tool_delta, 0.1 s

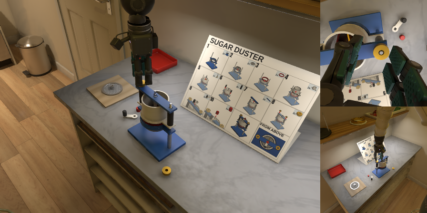R -56 438 660, 0 100 0, -24 0 97, 44. Base. Camera 680, 0 65 76, 100 0 0

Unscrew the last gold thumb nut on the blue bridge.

R502513503499500499500 B500500500
